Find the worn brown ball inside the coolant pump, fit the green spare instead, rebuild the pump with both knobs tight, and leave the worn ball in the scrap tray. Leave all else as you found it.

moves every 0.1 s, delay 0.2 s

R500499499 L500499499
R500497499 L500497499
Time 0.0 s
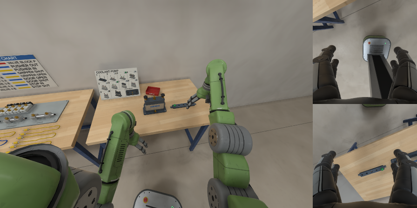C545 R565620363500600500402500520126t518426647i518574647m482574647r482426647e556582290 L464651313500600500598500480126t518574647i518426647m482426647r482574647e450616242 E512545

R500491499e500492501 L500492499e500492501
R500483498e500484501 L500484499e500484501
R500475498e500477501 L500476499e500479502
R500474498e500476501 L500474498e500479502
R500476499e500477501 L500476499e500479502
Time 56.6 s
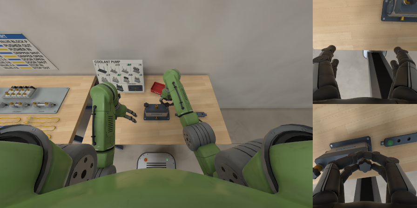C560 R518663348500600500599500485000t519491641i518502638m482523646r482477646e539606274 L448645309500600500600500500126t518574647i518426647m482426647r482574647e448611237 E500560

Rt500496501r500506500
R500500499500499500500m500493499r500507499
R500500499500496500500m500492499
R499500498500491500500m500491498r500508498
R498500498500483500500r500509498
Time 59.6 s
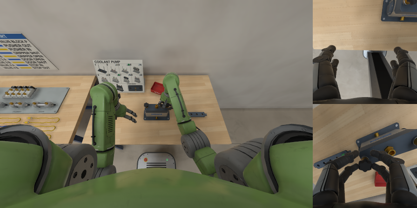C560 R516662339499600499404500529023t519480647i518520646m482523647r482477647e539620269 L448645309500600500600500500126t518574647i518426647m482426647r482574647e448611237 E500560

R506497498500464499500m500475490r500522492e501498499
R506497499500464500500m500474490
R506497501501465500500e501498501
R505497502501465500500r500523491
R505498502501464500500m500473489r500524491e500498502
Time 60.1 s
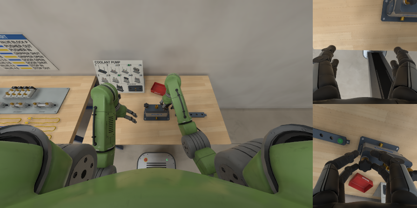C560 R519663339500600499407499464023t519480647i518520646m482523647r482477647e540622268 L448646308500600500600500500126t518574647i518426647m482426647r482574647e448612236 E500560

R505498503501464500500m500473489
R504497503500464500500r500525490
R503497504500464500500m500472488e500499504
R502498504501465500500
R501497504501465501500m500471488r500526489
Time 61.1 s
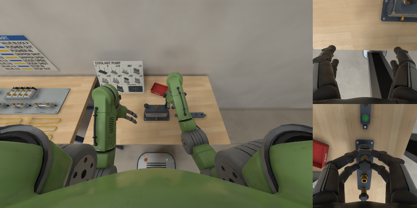C560 R522665344501600499512499401023t519480647i518520646m482522647r482477647e540624272 L447648309500600500600500500126t518574647i518426647m482426647r482574647e448613237 E500560

R499498500500487500500m500469486
R500498500500493500500r500530487
R500498499
Rm500469485r500531486
Rm500468485
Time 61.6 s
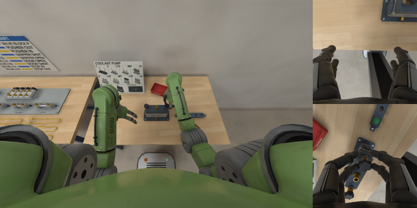C560 R521666345501600500543500410023t519480647i518520646m482522647r482477647e539624273 L447649309500600500600500500126t518574647i518426647m482426647r482574647e448614236 E500560

Rt500497500i500504500m500471486r500529487
R500500499t500491500i500509500m500477488r500523489
R501501499t500489500i500512500m500481489r500518490
Rm500483490r500516490
R501499499500501500500t500496500i500505500m500485491r500515492
R501498498500507500500m500487493r500514494
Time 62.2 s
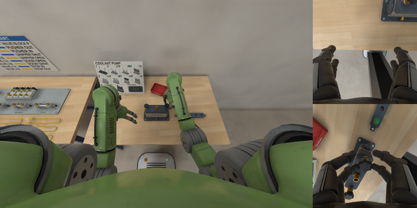C560 R521666345501600500543500410039t519472647i518527646m482522646r482477646e539625273 L447649309500600500600500500126t518574647i518426647m482426647r482574647e448614237 E500560

R501498497500514500500m500488495r500513495
R501498496500524500500m500489496r500511496
R501497494500534500500m500491497r500509497
R501498492500542500500m500492498r500508498
R500498491501547501500m500493499r500506499
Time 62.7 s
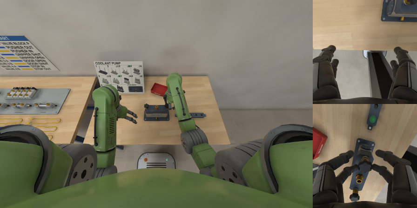C560 R522667344501600500523499403047t519468647i518532646m482524644r482477644e540624272 L448649309500600500600500500126t518574647i518426647m482426647r482574647e448614236 E500560

R498498491500550501500m500495499r500505499
R497499492500551500500m500496500r500503500
R496499494500551500500m500498500r500502500
R494499495500550500500m500499500r500500501
R494500496500550500500m500499500r500499501
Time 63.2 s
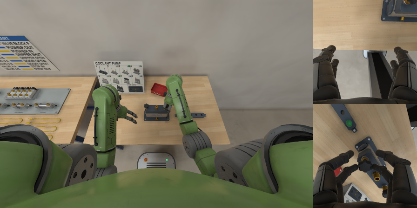C560 R521666341501600500441500419047t519468647i518532646m482524645r482476644e541620268 L448649309500600500600500500126t518574647i518426647m482426647r482574647e448614237 E500560

R494500497500550500500m500501500r500497501
R494500498500550501500m500502501r500496501e499494500
R493500499500550501500m500502501r500494501
R492500500500550500500m500502501e498496502
R493500501500550500500m500503500r500496500
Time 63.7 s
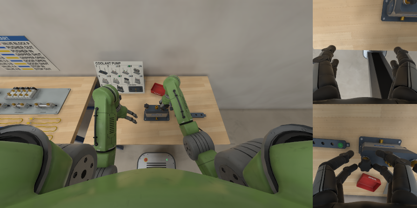C560 R517666339500600500400500499047t519468647i518532646m482527646r482473646e540615267 L448649309500600500600500500126t518574647i518426647m482426647r482574647e448614237 E500560

R494500502500550500500m500503500r500498500e498498504
R494500503500551501500m500503500e498501505
R495499505500551500500
R497498506500551500500e498495506
R498498507501550500500e498499506
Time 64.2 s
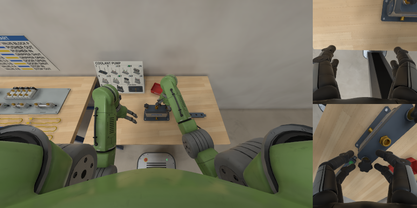C560 R513666341500600500439500579047t519468647i518532646m482531646r482468647e539613269 L448649309500600500600500500126t518574647i518426647m482426647r482574647e448614237 E500560

R499499506501550500500
R501499506500550500500
R503499506500550500500e499499506
R504499506501550500500
R505499506501551500500
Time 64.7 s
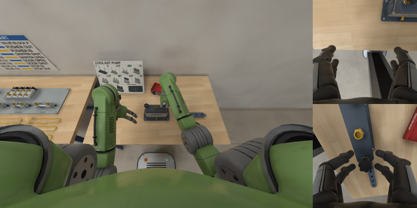C560 R512665345500600500528500596047t519468647i518532646m482532646r482468647e538609272 L448648309500600500600500500126t518574647i518426647m482426647r482574647e448613237 E500560

R506499505501551500500e501499503
R506500502500549500500
R507499501500545500500
R506498500501539500500e502501500
R505499499501529500500
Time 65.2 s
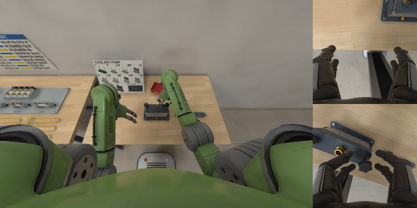C560 R515664348500600500594500535047t519468647i518532646m482532646r482468647e538607274 L448646309500600500600500500126t518574647i518426647m482426647r482574647e448612237 E500560

R503500499500519500500t500503500i500497500m500498500r500503500
R502499499500510500500t500508500i500492500m500492500r500508500
Rt500506500i500495500m500495500r500505500
R500499499t500508498i500489497m500488497r500511497
Rt500517494i500475491m500475491r500525491
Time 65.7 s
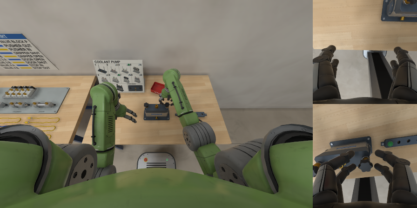C560 R517663348500600501599500488041t519472647i518529646m482529646r482471647e539606274 L447645309500600500600500500126t518574647i518426647m482426647r482574647e448611237 E500560

R500499499500500500500t500525489i500464483m500463483r500536483
Rt500521490i500470485m500461481r500537481
Rt500509496i500486494m500463483r500536483
Rt500505498i500494498m500468486r500531486
Rt500503499i500497499m500471488r500528488
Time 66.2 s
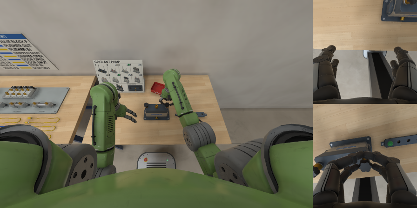C560 R517663348500600501599500488000t519492640i518502637m482524646r482477645e539606274 L447645309500600500600500500126t518574647i518426647m482426647r482574647e448611237 E500560

Rt500501500i500500501m500474491r500524491
Rt500499500i500502501m500477492r500522492
Rt500498500i500503501m500479493r500520493
R500499499500499500500t500497501i500505502m500482494r500517494 L500501498501500500500
R500499499500496500500i500504502
R499498499500491500500t500502500i500498499m500477492r500522492e499507502 L500500499
R499498499500484500500t500505498i500494497m500474490r500525491
R498498498500477500500
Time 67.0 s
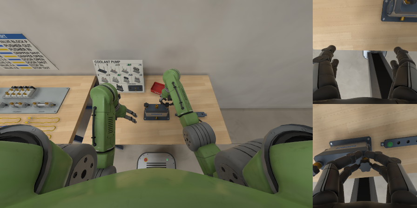C560 R517662348500600501600500492004t519488642i518508641m482525646r482476646e539606274 L448646309500600500600500500126t518574647i518426647m482426647r482574647e448611236 E500560

R496498498500471500500t500501500i500498500m500477492r500523492
R495498497500467500500t500499501i500501501m500479493r500521493
R495497496500466500500t500498501i500503501m500481493r500519493
R495497496500465500500t500497501i500504502m500483495r500517495
R496497496499464500500t500490505i500515507m500495501r500504501
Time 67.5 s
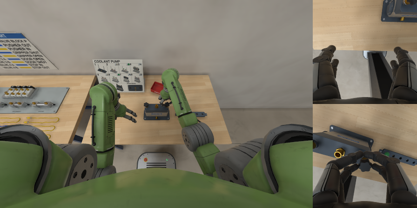C560 R515661348500600501592500540000t519490642i518505640m482524646r482476646e538608274 L447645309500600500600500500126t518574647i518426647m482426647r482574647e448610236 E500560

R496497495499464500500t500491504i500514506m500494500r500505501
R497498495500465500500m500493500r500507500
R498499494500465500500i500504501m500491499r500508499
R499499493500464500500m500490498r500509498
R499499493500464500500m500489497r500510497
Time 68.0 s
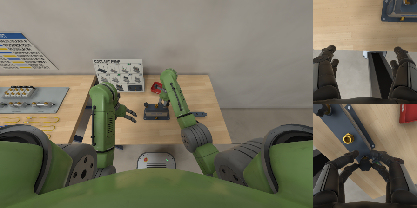C560 R513661346500600501548500588023t519480646i518519646m482525648r482475648e538610273 L448645309500600500600500500126t518574647i518426647m482426647r482574647e448610237 E500560

R500499493500465500500r500511497e500509498
R501499493500465500500m500488496
R502500493500464500500m500487496r500512497
R502500493499464500500m500486495r500513496
R503500493499465499500m500485495
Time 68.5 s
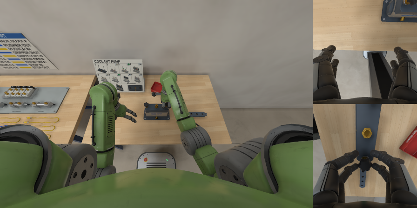C560 R513661343499600501484499599024t519480646i518520647m482525648r482476648e538614271 L448645309500600500600500500126t518574647i518426647m482426647r482574647e448610236 E500560

R503499494500465500500m500484495r500514495
R504499495500464500500m500483494
R505499495500464500500m500482494r500515495
R505498496500465500500m500481494
R506498496500465500500m500481493r500516494
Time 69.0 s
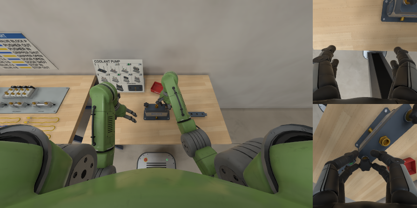C560 R514661340499600500426500568024t519480646i518520647m482525648r482476648e538617270 L447645309500600500600500500126t518574647i518426647m482426647r482574647e448610237 E500560

R506498497500465500500m500480493r500517494
R507498498500464499500m500479493e501499499
R507498498500464499500m500478492r500518494
R506498498501465500500m500477492r500518493e502496498
R506498499501465500500m500476491r500519493
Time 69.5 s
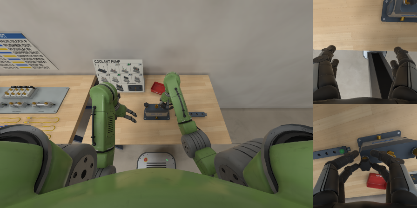C560 R517661339500600499400500508024t519480646i518520647m482525648r482477647e539620269 L448645309500600500600500500126t518574647i518426647m482426647r482574647e448611236 E500560

R507498500500464500500m500476491r500520493e501498500
R506498501500465500500m500475490
R505498502501465500500r500521492
R504497502501464500500m500474490r500522492e500500502
R504497503500464500500m500473489
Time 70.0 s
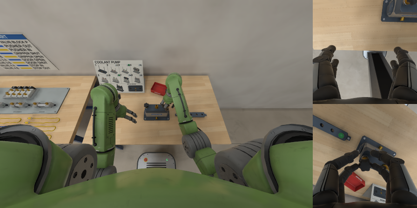C560 R520663339500600499416499446024t519480646i518520647m482524647r482476647e540620268 L448647309500600500600500500126t518574647i518426647m482426647r482574647e448612236 E500560

R504497503500465500500r500523491e500497503
R503498503501465500500m500472489r500524491
R503498503501464500500r500525490e500499503
R502497504500464500500m500472488
R501497504500465500500m500471488r500526490e500498505
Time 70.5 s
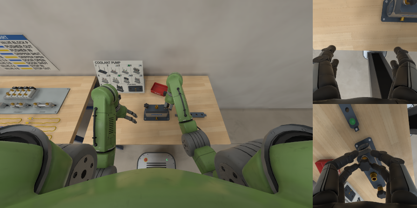C560 R521664342501600499467500406024t519480646i518520647m482523647r482476647e540622270 L447648309500600500600500500126t518574647i518426647m482426647r482574647e448613236 E500560

R501497504501466501500r500527489
R500497503501470501500m500471487r500528489
R500497502500474500500m500470487r500529488
R499497502500480500500e499496503
R500497501500487501500m500469486r500530487
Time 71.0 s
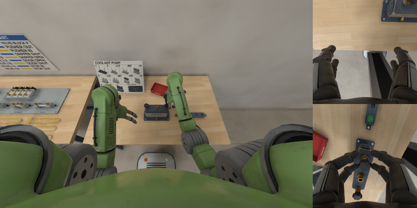C560 R522664344501600500526500404024t519480646i518520647m482523647r482475647e540623272 L447648309500600500600500500126t518574647i518426647m482426647r482574647e448614236 E500560

R500497500500494501500r500531487
hold
Rm500468485r500532486
Rr500533486
Rt500497500i500504500m500471486r500530486
Rt500491500i500509500m500476488r500524488
Rt500489500i500511500m500480489r500521489
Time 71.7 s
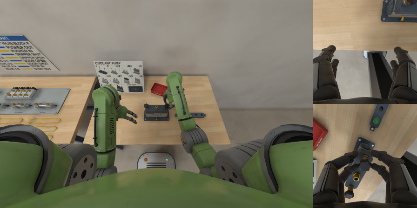C560 R521665345501600500542500409024t519480646i518520647m482523647r482476647e540623273 L447649309500600500600500500126t518574647i518426647m482426647r482574647e448614236 E500560

Rm500482490r500519490
Ri500505500m500483491r500518491
Rm500484492r500517492
Rm500486493r500515493
Rm500487494r500514494
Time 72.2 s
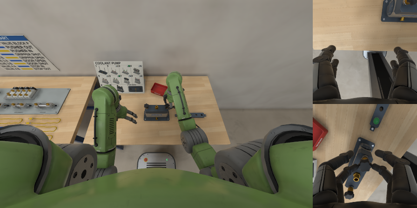C560 R521665345501600500542499409047t519468646i518531647m482524645r482476645e540623273 L448649308500600500600500500126t518574647i518426647m482426647r482574647e448614236 E500560

Rm500488495r500513495
R501497497500506500500m500489496r500511495
R501500496500514500500m500491497r500509497
R502503494500525500500m500496499r500504499
R502503493499534500500m500498500r500502500
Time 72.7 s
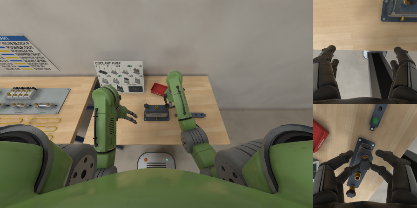C560 R521664345501600501536500407048t519468646i518532647m482521643r482479643e540623273 L447649309500600500600500500126t518574647i518426647m482426647r482574647e448614236 E500560

R501503493499541500500m500500501r500500501
R500503492500546500500m500502502r500498502
R499504491500548500500m500504502r500495502
R498504492499548500500m500506503r500492503
R496505492499548500500m500508503r500492502
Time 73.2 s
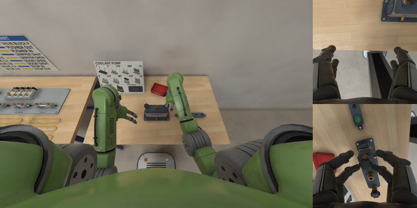C560 R522664343500600501468501405048t519468646i518532647m482522643r482479644e540619271 L447649309500600500600500500126t518574647i518426647m482426647r482574647e448614237 E500560

R494505493499548500500m500509504r500493502
R493505494499548499500m500511504r500495501
R492503495499548499500m500508502
R492500496500548500500m500502500e498494499
R492500497500548500500
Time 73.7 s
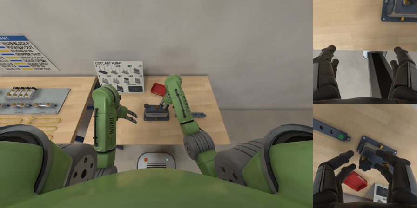C560 R519665339500600499406500465048t519468646i518532647m482532647r482469647e540615267 L447649309500600500600500500126t518574647i518426647m482426647r482574647e448614237 E500560

R493499499500547500500m500498499e498498502
R493499501500547500500
R494500503500547500500e497499504
R495500504500548500500
R495500505500548500500e498498505
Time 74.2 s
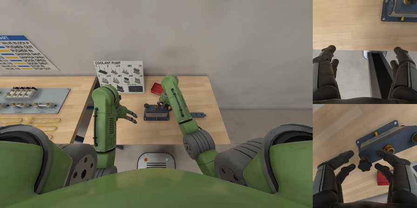C560 R514664340500600499413500550048t519468646i518532647m482532647r482468647e539612268 L447648309500600500600500500126t518574647i518426647m482426647r482574647e448614237 E500560

R496499505501548500500e498500505
R498500505501547500500
R499500506501547500500
R500500506500547501500e499497506
R502499505500548501500e499502505
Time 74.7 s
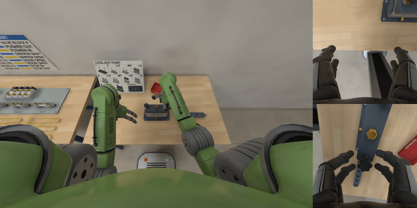C560 R512664343500600500483500599048t519468646i518532647m482532647r482468647e538610270 L448648309500600500600500500126t518574647i518426647m482426647r482574647e448613237 E500560

R503499506500548500500
R504499506500547500500
R505499505501543500500e500500503
R505500503501538500500
R504500501500529500500
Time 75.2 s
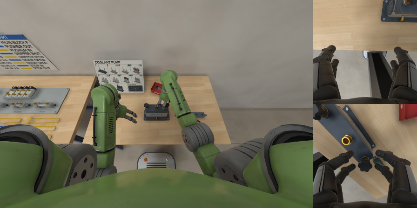C560 R514663347499600500565500576048t519468646i518532647m482532647r482468647e538607273 L448647309500600500600500500126t518574647i518426647m482426647r482574647e448612237 E500560

R503499500500520500500
R502500500500510500500
Rt500503500i500497500m500497500r500503500
Rt500508500i500491500m500492500r500509500
Rt500512500i500488500m500488500r500512500
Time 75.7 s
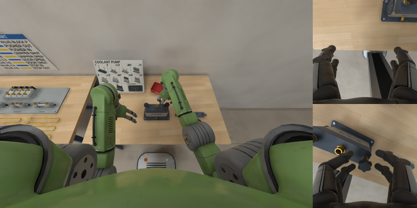C560 R515663348500600500589500545048t519468646i518532647m482532647r482468647e538606274 L448646309500600500600500500126t518574647i518426647m482426647r482574647e448612237 E500560

Rt500503499i500495499m500495499r500505499
Rt500510496i500484494m500484494r500517494
Rt500518492i500473487m500471487r500530486
Rt500524489i500467482m500463481r500539480
Rt500515493i500478489r500538481
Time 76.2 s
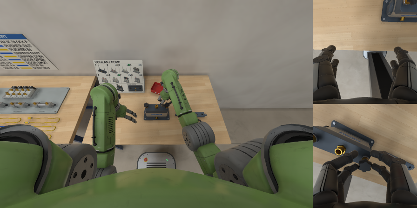C560 R515663348500600500589500545018t519482644i518516644m482523646r482476646e538606274 L448646309500600500600500500126t518574647i518426647m482426647r482574647e448612237 E500560

Rt500508496i500489495m500465482r500536482
Rt500507498i500492497m500467485r500534484
Rt500506498i500493497m500469486r500533485
Rt500505498i500494497m500470487r500531486
Rt500503498i500496498m500473488r500528488
Rt500501499i500498500m500475490r500526490
Rt500500499i500500501m500477491r500524490
Rt500501500m500478492r500524491
Rt500501500r500523491
R500498499500499500500t500503499i500498498m500476490r500526490
R500499498500495500500t500502499i500498499m500476491r500525491
R500499497500491500500t500501499i500500499m500478491r500524491e500505499
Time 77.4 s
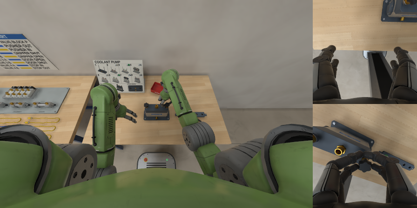C560 R515663348500600500589500546000t519489642i518503640m482523646r482476646e538606274 L448646309500600500600500500126t518574647i518426647m482426647r482574647e448612237 E500560

R499498497500484500500i500500501m500478492r500523492
R498498496500478499500t500500499i500501500m500479492
R497498496500472499500t500501500i500499500m500478492r500523491
R497498495500468500500m500477491r500524490
R497497494500466500500t500504499i500496498m500474490r500527489
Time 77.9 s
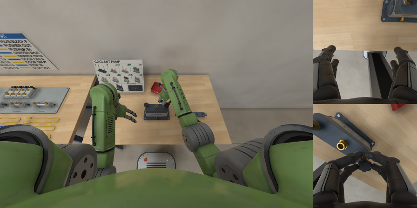C560 R514662347500600501573500568000t519489641i518504639m482523646r482476646e538607273 L448645309500600500600500500126t518574647i518426647m482426647r482574647e448611236 E500560

R498497494500465500500t500503498
R499497493500465500500t500502499i500498499m500476490r500525490
R500497493500465500500t500500499i500499500m500477491r500523491
R501497493500465500500t500499500i500501500m500478491e500508498
R501497493500466500500i500501501m500479492r500522492
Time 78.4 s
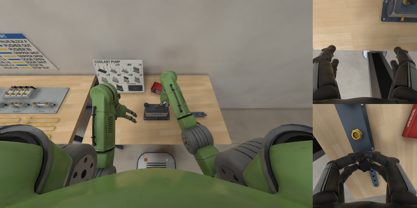C560 R513662344499600501518499598000t519490641i518503639m482523646r482477646e538609271 L448645309500600500600500500126t518574647i518426647m482426647r482574647e448611236 E500560

R502497493500466499500t500502500i500499500m500476491r500524491
R502497493500465499500t500504498i500495497m500473488r500527488
R503498494499465500500t500505498m500472488r500528488
R504498494499466500500t500502499i500497498m500474489r500525489
R504498494500465499500t500501500i500499500m500476490r500524490
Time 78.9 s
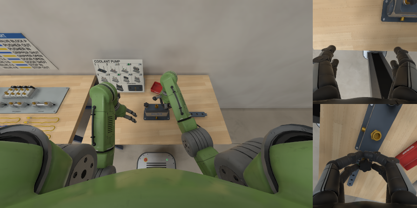C560 R513661341499600500455499589000t519490641i518503639m482523646r482477646e538612269 L448645309500600500600500500126t518574647i518426647m482426647r482574647e448610236 E500560

R504498495501465499500i500500501m500476491r500523491
R505497495500466500500t500501500m500477491
R506497496500466500500t500499500i500501500m500478492r500522492e501508500
R506498497500465500500m500479492r500521492
R506498497500465499500t500499500i500501500r500520492
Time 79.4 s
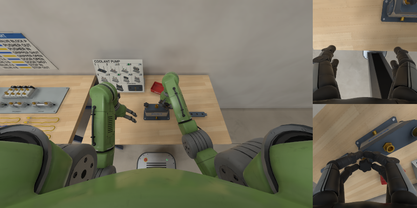C560 R515661339499600499411500545000t519490642i518504640m482524646r482478646e539615268 L448645309500600500600500500126t518574647i518426647m482426647r482574647e448610236 E500560

R506498498500465499500
R506498499500465500500t500502499i500497499m500475490r500523490
R506498500501465500500t500504498i500496498m500474489r500525489e501500500
R506498500501466500500i500496498
R506498501500466500500r500525490e501498501
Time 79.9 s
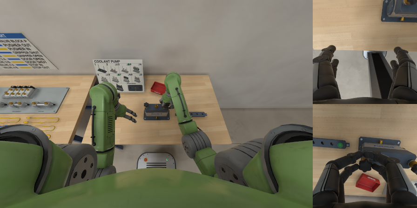C560 R518661339500600499402499481000t519489641i518504639m482524646r482478646e540619268 L448645309500600500600500500126t518574647i518426647m482426647r482574647e448611236 E500560

R506498502500465500500t500501500i500498499m500475490r500524490
R505497502501465500500e501499501
R505497502501465500500
R504497502501465500500i500499499r500523490
R503497503501465500500t500501500i500499500m500476491r500523491e500500503
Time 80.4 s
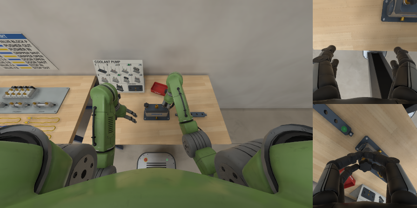C560 R521662340500600499432499426000t519490641i518503639m482524646r482477646e540620269 L448646309501600500600499500126t518574647i518426647m482426647r482574647e448612236 E500560

R503497503500465500500i500500501m500477491r500522491
R502497504500465500500t499500500e499497505
R501497504501465500500t500499500i500501500m500479492r500521492
R500499504501465500500r500520492
R499500504500466500500i500501500m500480493r500520493e499501505
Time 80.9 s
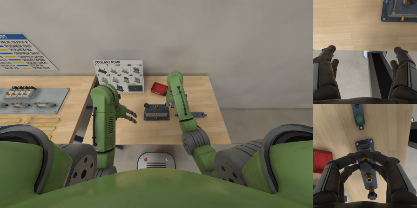C560 R522662343501600499491500400000t518490642i518504640m482523646r482477646e540621271 L448647309500600500600500500126t518574647i518426647m482426647r482574647e448612236 E500560

R498500504500466500500m500479492r500521492
R498499504500465500500t500502499i500498499m500476491r500523491
R497499503500466500500t500503499i500497498m500475490r500524490
R497499502500470500500i500496498
R498500501500475501500i500498499
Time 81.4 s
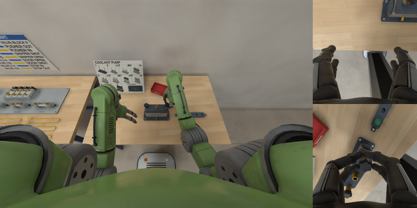C560 R521663346501600500553499415000t518490641i518504640m482523646r482477646e539622274 L447647309500600500600500500126t518574647i518426647m482426647r482574647e448613236 E500560

R498500501500481501500t500501500m500476491r500523491
R499499500500488500500t500500499i500499500m500477491
R500499500500494500500t500499500i500500501m500478491r500522491
Rm500478492r500521492
Rt500501500i500498499m500476491r500523491
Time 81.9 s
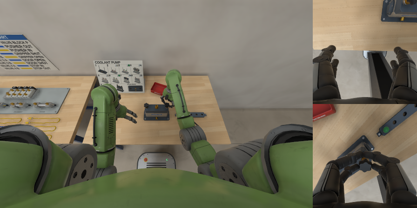C560 R520663347501600500579499439000t518490641i518504640m482523646r482477646e539624276 L447647309500600500600500500126t518574647i518426647m482426647r482574647e448613236 E500560

R500499498t500503499i500496498m500475490r500525490
Ri500497498 Lt500497500i500503500m500503500r500497500
R500496499t500502500i500498499m500476491r500524491 L501498500t500494502i500509503m500509503r500491503
R501494500t500501500i500500499m500477491r500523491 L502497502499500500500t500498500i500502500m500502500r500498500
R501491499t500499500i500501500m500478492r500521492 L504497504t500497501i500505502m500505502r500495502
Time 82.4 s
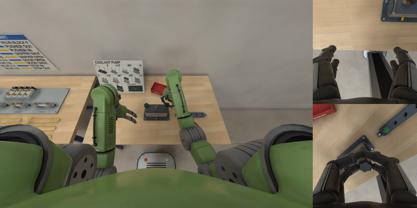C560 R520663347500600500580500440000t518490641i518503639m482523646r482477646e539624276 L448647309500600500600500500126t518572647i518428647m482428647r482572647e448613236 E500560

R501488499i500501500m500479492r500520492 L506499505t500487503i500520504m500519504r500481504
R500489499t500499500i500501501m500480493r500520493 L507500508t500498499i500502499m500502499r500498499
R500491498t500501500i500499500m500478492r500522492 L507500510t500500498
R501492498t500503499i500496498m500475490r500525490 L508500511501500500500t500502497i500493496m500494496r500506496
R502491497500502500500 L510500512t500498500i500502500m500502500r500498500
